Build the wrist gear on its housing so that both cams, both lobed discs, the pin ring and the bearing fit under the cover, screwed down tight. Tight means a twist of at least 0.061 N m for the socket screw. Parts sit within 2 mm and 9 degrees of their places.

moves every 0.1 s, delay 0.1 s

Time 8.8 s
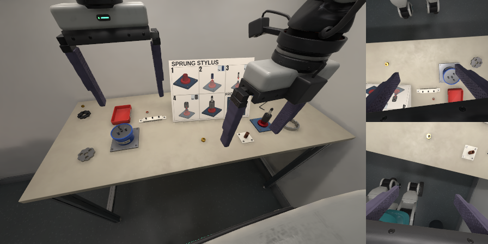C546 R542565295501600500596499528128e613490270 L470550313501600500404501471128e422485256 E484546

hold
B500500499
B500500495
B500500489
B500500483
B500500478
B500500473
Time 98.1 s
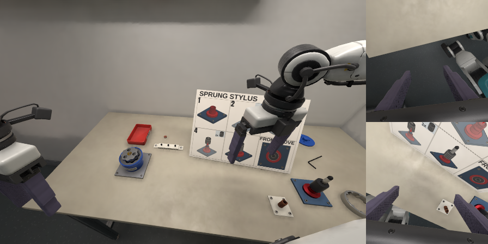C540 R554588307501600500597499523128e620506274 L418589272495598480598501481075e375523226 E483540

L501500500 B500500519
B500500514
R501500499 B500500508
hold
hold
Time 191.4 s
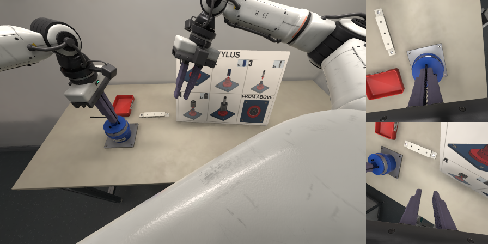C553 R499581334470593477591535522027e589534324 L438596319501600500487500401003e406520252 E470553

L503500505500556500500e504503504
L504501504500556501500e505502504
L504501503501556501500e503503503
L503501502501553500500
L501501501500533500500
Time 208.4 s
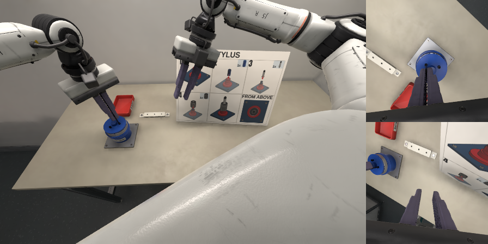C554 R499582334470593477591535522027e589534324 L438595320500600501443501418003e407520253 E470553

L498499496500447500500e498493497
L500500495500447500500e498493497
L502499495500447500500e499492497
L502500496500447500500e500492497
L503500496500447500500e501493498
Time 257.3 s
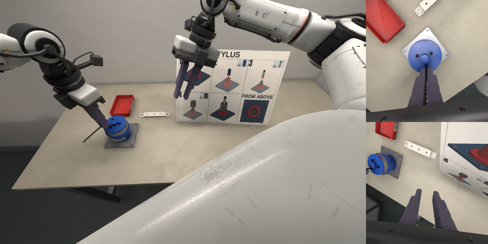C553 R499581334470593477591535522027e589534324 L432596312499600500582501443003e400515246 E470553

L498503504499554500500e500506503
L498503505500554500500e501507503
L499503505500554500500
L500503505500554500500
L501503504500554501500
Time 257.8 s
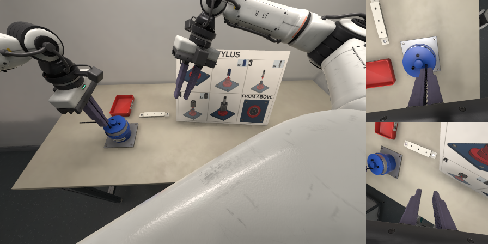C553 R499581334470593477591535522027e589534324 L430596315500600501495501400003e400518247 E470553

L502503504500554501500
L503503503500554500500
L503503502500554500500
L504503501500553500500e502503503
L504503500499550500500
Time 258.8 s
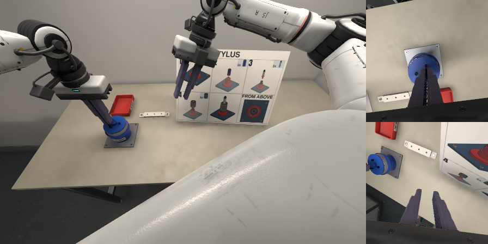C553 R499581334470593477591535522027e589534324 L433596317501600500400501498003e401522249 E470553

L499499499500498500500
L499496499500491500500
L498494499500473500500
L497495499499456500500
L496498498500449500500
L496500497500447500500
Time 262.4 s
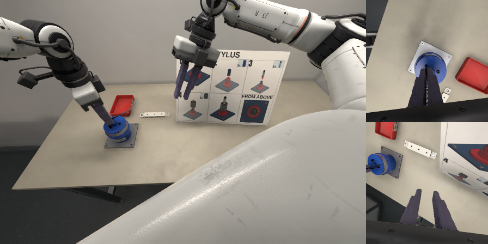C553 R499582334470593477591535522027e589534324 L435596317501600499440501580003e413501250 E470553

L502503499500500500500
L503503500
L502504501
L500503501
L499501501
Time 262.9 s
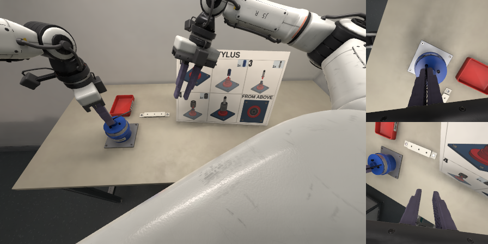C553 R499582334470593477591535522027e589534324 L435596317500600499440501580003e414501250 E470553

L498501501
L498501500500501500500
L498501499500502500500
L499501498500503501500
L500502498500507501500
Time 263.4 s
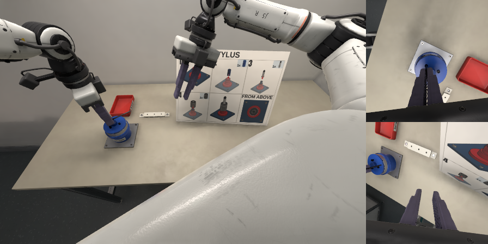C553 R499582334470593477591535522027e589534324 L435596317501600499441501581003e413501250 E470553

L501502497500525500500
L502502496499543500500
L501502496499551500500
L500502496499553499500
L498502495500553499500
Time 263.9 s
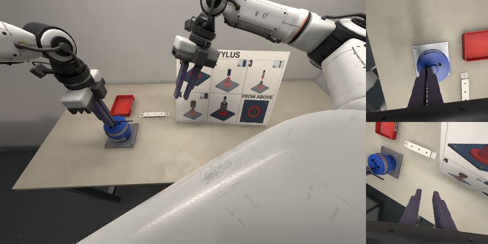C553 R499582334470593477591535522027e589534324 L436597315499600499503501600003e410504249 E470553

L496503495500553499500
L496503495500553500500e491507496
L496503496500553500500
L496503497499553501500
L496503498499553500500
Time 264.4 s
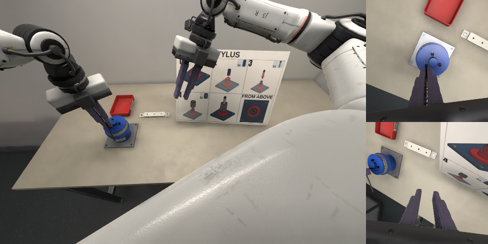C553 R499581334470593477591535522027e589534324 L435596313499600500586501552003e404508247 E470553

L496503500499553500500
L496503501500553500500
L496503502500553500500e495508499
L496502502500553499500e496507500
L496502503500553500500
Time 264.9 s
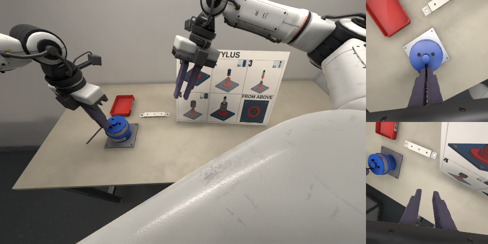C553 R499582334470593477591535522027e589534324 L432597312499600500590501456003e401513246 E470553

L497502503500553500500
L498503504500553500500
L499503504500549500500
L500503503500531500500
hold
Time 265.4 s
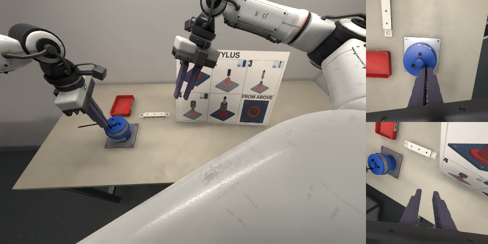C553 R499582334470593477591535522027e589534324 L431597314499600501519501402003e400518247 E470553

L501503500500503500500
hold
hold
L501499500499497500500
L501496499499491500500
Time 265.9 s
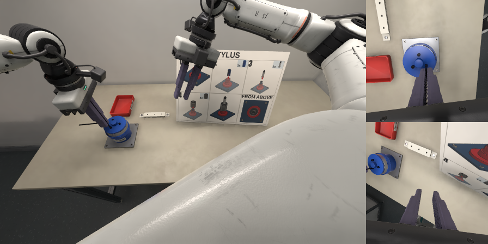C553 R499582334470593477591535522027e589534324 L431597314499600501515501401003e400518247 E470553

L502494497500473500500
L503495495501454499500e500488496
L502498496501445500500
L502500497500444500500
L503501498500444500500
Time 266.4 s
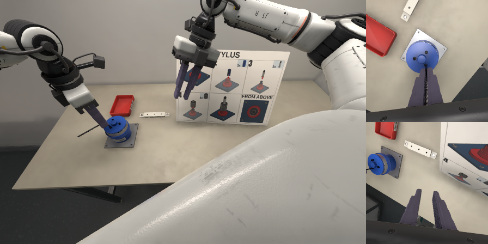C553 R499582334470593477591535522027e589534324 L432595312499600501576501436003e401514246 E470553

L504500499500444500500
L505500500500444500500e507489501
L505500501500443500500
L504500501500443500500
L504499501500448500500
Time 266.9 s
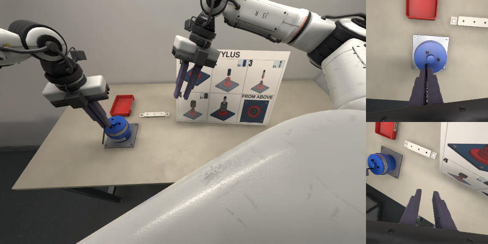C553 R499581334470593477591535522027e589534324 L434595312499600499593501537003e403509246 E470553

L502499500500468500500
L501499501500489500500
hold
L500501500500500500500
hold
hold
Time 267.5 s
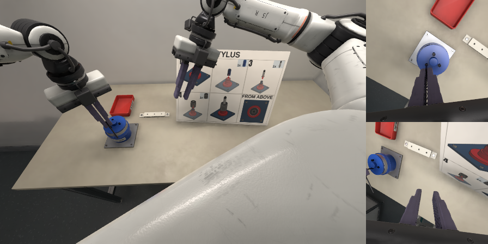C553 R499581334470593477591535522027e589534324 L435595313499600499572501570003e405507247 E470553

L500502500
L500504501
L500504502
L501502502
L500502501
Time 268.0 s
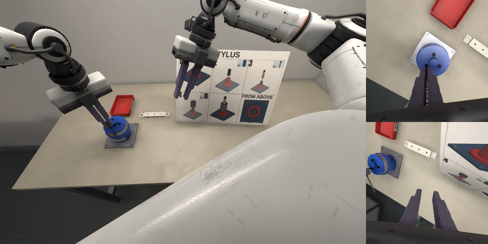C553 R499581334470593477591535522027e589534324 L435596313499600499572501570003e405508248 E470553

L499502501
L498501500
L498500499
L499500498
L501500498500500501500
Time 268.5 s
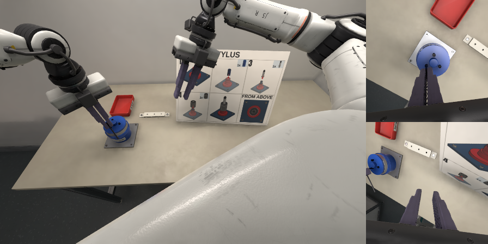C553 R499581334470593477591535522027e589534324 L435596313500600499572500570003e405508247 E470553

L501501499500501501500
L502501500499502500500
L501502501499503500500
L500502501500507500500
L497502499500525499500
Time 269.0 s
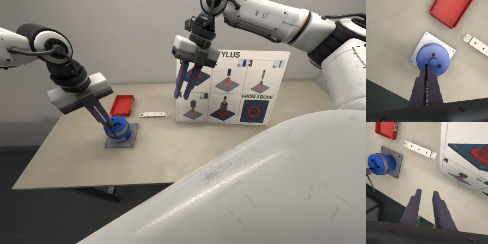C553 R499581334470593477591535522027e589534324 L435597313498600499574502567003e405508248 E470553

L495503498500544499500
L495503498500552500500e493507497
L495503499500554500500e495507499
L495503501499554500500
L496502502500554500500
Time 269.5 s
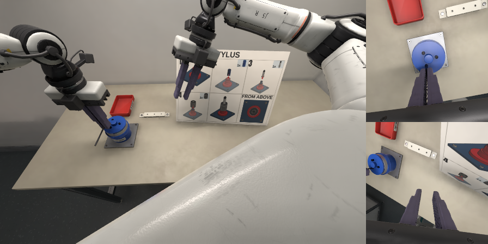C553 R499582334470593477591535522027e589534324 L433597312499600500599501488003e402511246 E470553

L496502503500554500500
L497503503500550500500
L499503502500531500500
L500503501500511500500
hold
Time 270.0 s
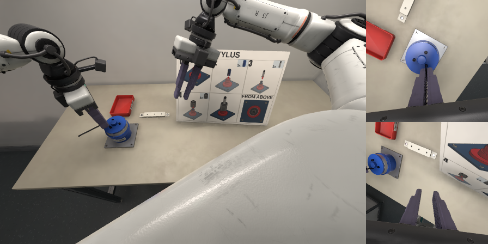C553 R499582334470593477591535522027e589534324 L431597313499600501563501422003e400516246 E470553

hold
L500502501500514500507
L500502503500528500500
L500502503500532500500
L500502503500531500500e502502502
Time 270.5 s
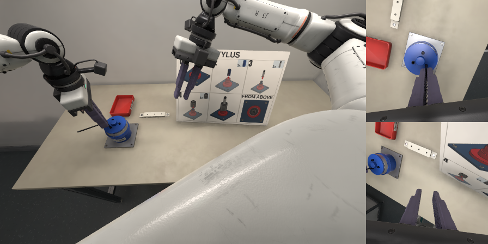C553 R499582334470593477591535522027e589534324 L431597313499600501546501411003e400517246 E470553

L501502502500520500500
hold
hold
hold
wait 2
L501502502499512500500
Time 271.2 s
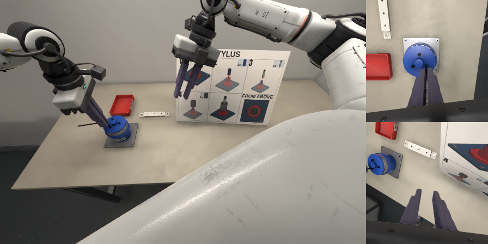C553 R499581334470593477591535522027e589534324 L431596314499600501519501402004e400517247 E470553

L501502502499523500500
L501502503500526499507
L501502503500525499500
L501502502500516500500
L501502502500506500507
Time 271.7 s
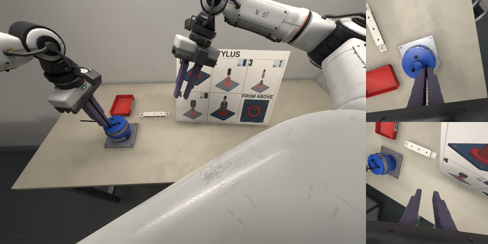C553 R499581334470593477591535522027e589534324 L431596315500600501485501401005e401518248 E470553

hold
hold
hold
hold
L501501500501487500490
L501499499501474500500
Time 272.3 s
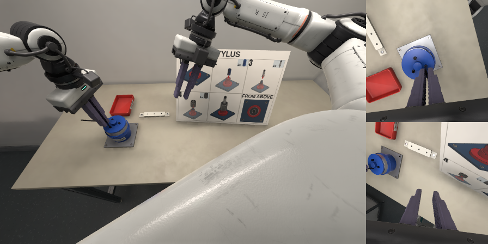C553 R499581334470593477591535522027e589534324 L431596315500600501484501401005e401519248 E470553

L500491499500475500500
L500484501500479499500
L501488501500467499500
L502496501500452500500e504489501
L503500502500445500500e506489502
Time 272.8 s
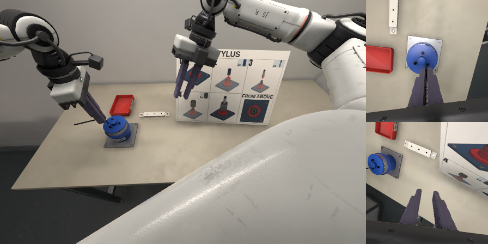C553 R499581334470593477591535522027e589534324 L431592315500600501541501409003e401515247 E470553

L503500502500443500500
L504500503500443500500
L504499504500443500500
L504500505500442501500
L505500506500442500500e511490505
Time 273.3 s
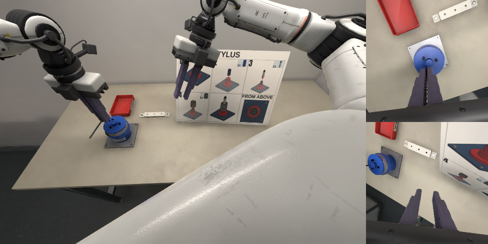C553 R499581334470593477591535522027e589534324 L433592316499600500600501494003e404511248 E470553

L504500507501442500500
L503500508501442501500
L503501508500443500500
L503500509500443500500
L502499509500442500500
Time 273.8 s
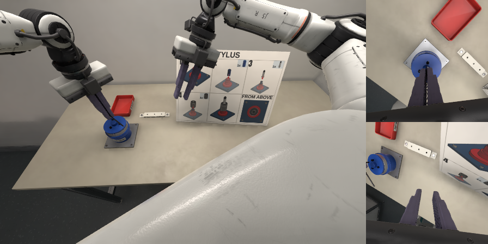C553 R499582334470593477591535522027e589534324 L435593320499600499559501580003e411508251 E470553

L501499509500443500500
L500502507500448500500
L499504504500456500500
L499503502500470500500e507496502
L499501501500483500500
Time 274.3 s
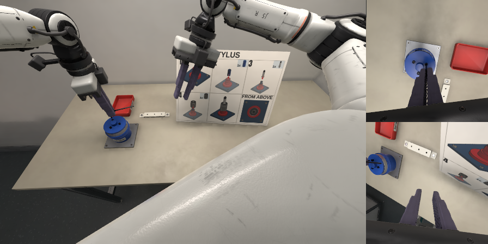C554 R499582334470593477591535522027e589534324 L435593325501600499459501591003e416506254 E470553

L500501501500493500500
hold
hold
hold
L500501499
L499503499
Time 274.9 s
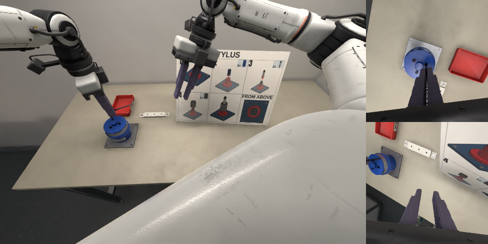C553 R499582334470593477591535522027e589534324 L435594325501600499450501587003e418505255 E470553

L499503500
L500503500
L501502501
L500502501
hold
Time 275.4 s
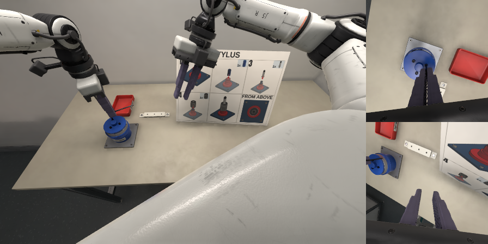C553 R499582334470593477591535522027e589534324 L435595325501600499450501587003e418506255 E470553

L498501499
L499501498
hold
L501502499
L502502499
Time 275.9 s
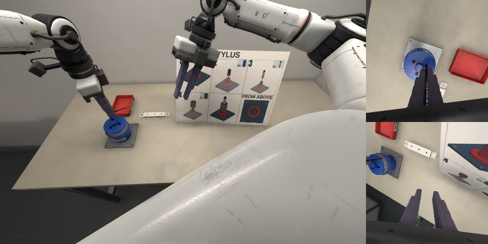C553 R499582334470593477591535522027e589534324 L435595325500600499450501587003e417506255 E470553

L502502500
L501502501500502500500
L501502501500503500500
L500503500500508500500
L500503498500526499500
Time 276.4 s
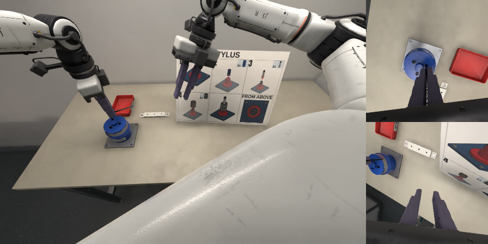C553 R499582334470593477591535522027e589534324 L435596325500600499453501588003e418506255 E470553

L500504496500545499500
L501504495500554500500
L501504495500556500500
L500504496499556499500
L499504497499556499500
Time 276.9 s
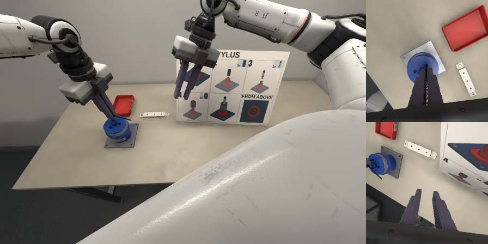C553 R499582334470593477591535522027e589534324 L435596323498600500539501592003e413508254 E470553

L497504498499556499500
L496503498500556499500e492507497
L495504499500555499500
L494504500500555500500
L494503501500556500500
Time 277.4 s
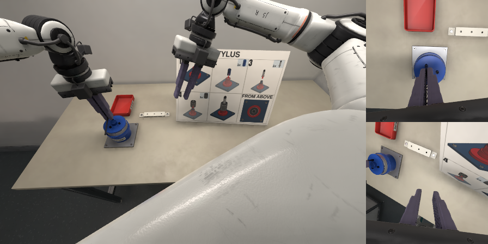C553 R499581334470593477591535522027e589534324 L433595321499600500599501513003e408512252 E470553

L494503501500556500500
L495503502500556500500
L496504503500556501500
L497504504500556501500e501507504
L498504505499555500500e502506504
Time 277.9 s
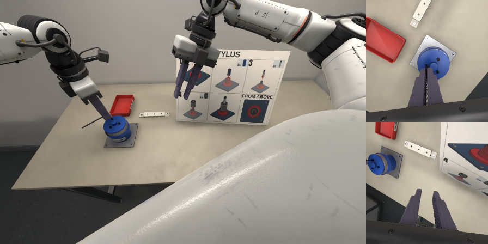C553 R499581334470593477591535522027e589534324 L431595322499600501560502420003e406517252 E470553

L499504505499555500500
L500503506500556500500
L500504505500556500500
L501504505500556500500
L502504504500556500500
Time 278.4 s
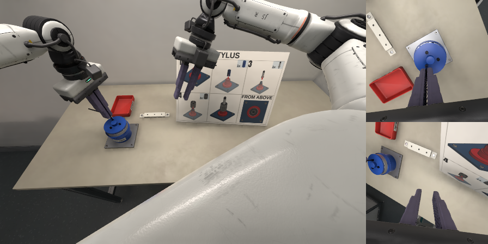C553 R499582334470593477591535522027e589534324 L430596324500600501470501405003e407521254 E470553

L503504503501556500500
L503504503501556500500
L504504502500552500500
L502504502500532500500
L501504501500511500500
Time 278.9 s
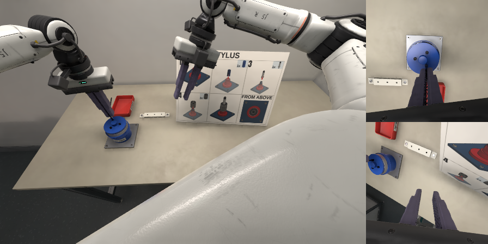C553 R499582334470593477591535522027e589534324 L432596326501600500402501482003e407525255 E470553

hold
hold
L499499500500498500500
L499496500500492500500
L497494500500474500500e500491498
L496494499500456501500
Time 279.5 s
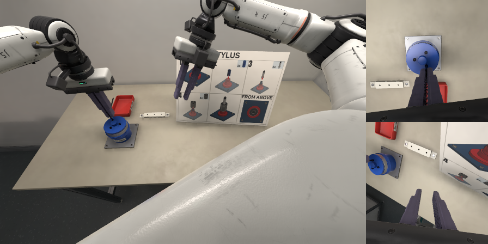C554 R499582334470593477591535522027e589534324 L432596326501600500402501481003e408525255 E470553

L497498498500448500500
L498501497500447500500
L497501496500447500500
L498500496500447500500
L498499496501446500500
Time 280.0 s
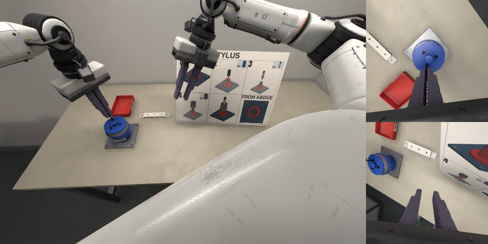C554 R499582334470593477591535522027e589534324 L430595324500600501457501410003e407521253 E470553

L499500495501446500500e498491495
L500500495500447500500e500490496
L502499496500447500500
L503499496500447500500
L504501496500447499500
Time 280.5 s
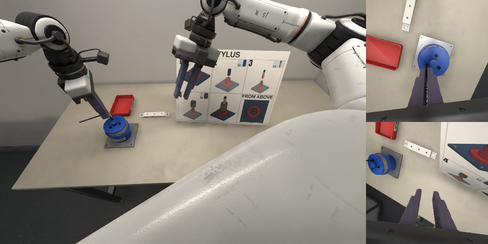C554 R499581334470593477591535522027e589534324 L430594322499600501555501416003e406517252 E470553

L504500498500447500500
L504499499500446500500
L505500499500446500500e505490500
L505500500501447500500e507489501
L505500501500447500500e508491502
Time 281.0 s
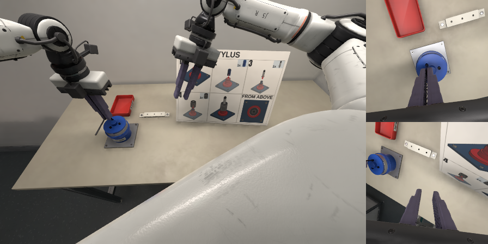C554 R499582334470593477591535522027e589534324 L433594321499600500600501493003e408513251 E470553

L505500503500447500500
L504499503500447500500
L503499503500447500500
L501499504500447500500
L500500504500447500500
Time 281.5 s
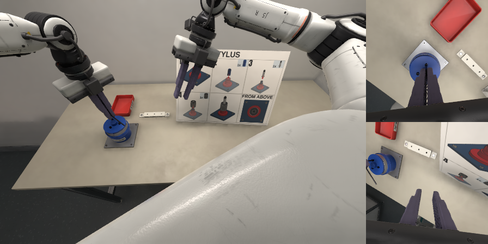C553 R499581334470593477591535522027e589534324 L435594322500600499551501586003e412508253 E470553

L501500504500447500500
L500500505500446500500
L498500505500446500500
L498500503500451500500e510492503
L498499502500470500500
